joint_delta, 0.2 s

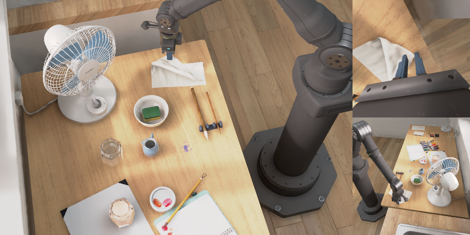R joints 30 53 85 0 43 -13, 509 -283 13, 0 0 -100, -31 -95 0, 20. Camera 730 806 1511, -11 -48 -87, -97 23 -1

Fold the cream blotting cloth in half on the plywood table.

R500501500499499501480
